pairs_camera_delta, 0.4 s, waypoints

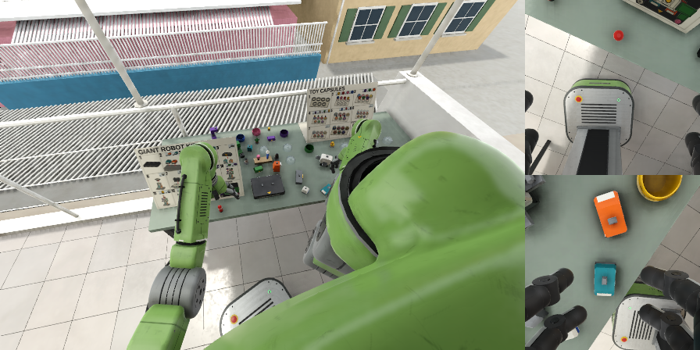R 367 -9 882, -1 59 81, 66 61 -44, 55, tips 18 -40 147, 18 31 147, -18 31 147, -18 -31 147. L -166 103 704, 0 58 82, 84 -45 32, 126, tips 18 74 147, 18 -74 147, -18 -74 147, -18 74 147. Base. Camera 847, 0 -57 -82

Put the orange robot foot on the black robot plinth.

R: position x=+35 y=+0 z=+36 rotation rx=+1.0 ry=-9.8 rz=-14.7 grip=-18 thumb thumb_x=+0 thumb_y=+9 thumb_z=+0 index index_x=+0 index_y=-1 index_z=+0 middle middle_x=+0 middle_y=-1 middle_z=+0 ring ring_x=+0 ring_y=+1 ring_z=+0 | L: position x=+0 y=+0 z=+0
